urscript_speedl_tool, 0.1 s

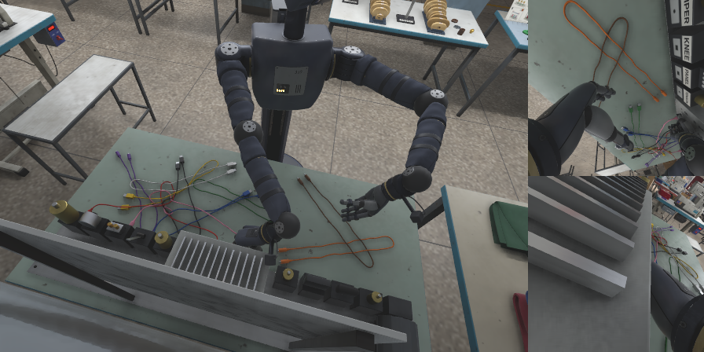R -20 825 252, -7 97 -22, -96 0 28, 0, tips 17 36 106, 19 55 109, 7 45 63, -10 43 55, -22 42 50. L 297 708 367, -94 34 0, -34 -94 0, 96, tips 15 12 123, 21 -106 124, 4 -106 125, -13 -107 122, -28 -104 102. Base. Camera 862, 4 82 57, 100 -5 0

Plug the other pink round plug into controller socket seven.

speedl(in_tool([-0.006, 0.000, 0.005, 0.00, 0.00, 0.00]), a=5) # right
rq_move(255) # right
set_thumb([0.000, 0.000, 0.000]) # right
set_index([0.000, 0.000, 0.000]) # right
set_middle([0.000, 0.000, 0.000]) # right
set_ring([0.000, 0.000, 0.000]) # right
set_little([0.000, 0.000, 0.000]) # right
speedl(in_tool([0.000, 0.000, 0.000, 0.00, 0.00, 0.00]), a=5) # left
rq_move(0) # left
set_thumb([0.000, 0.000, 0.000]) # left
set_index([0.000, 0.000, 0.000]) # left
set_middle([0.000, 0.000, 0.000]) # left
set_ring([0.000, 0.000, 0.000]) # left
set_little([0.000, 0.000, 0.000]) # left
set_base([0.000, 0.000, 0.00])
